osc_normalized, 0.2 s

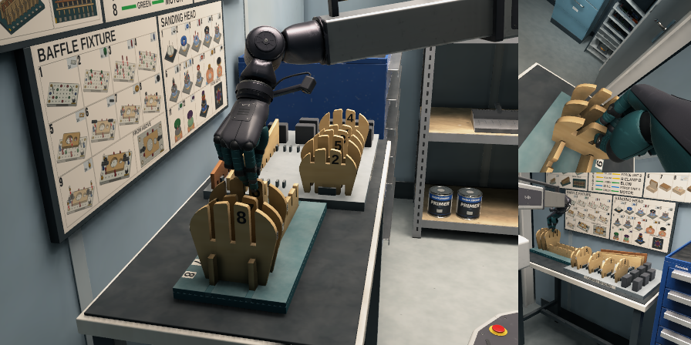R 783 354 168, -1 -2 -100, 25 97 -2, 0, tips 14 41 122, 24 58 122, 6 46 119, -8 28 65, -17 31 56. Base. Camera 625 1204 518, 16 -92 -36, -99 -15 -4

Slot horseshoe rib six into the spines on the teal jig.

[-0.004, -0.003, -0.017, 0.000, 0.000, 0.000, 1.00, 0.000, 0.000, 0.000, 0.000, 0.000, 0.000, 0.000, 0.000, 0.000, 0.000, 0.000, 0.000, 0.000, 0.000, 0.000, 0.000, 0.000, 0.000]
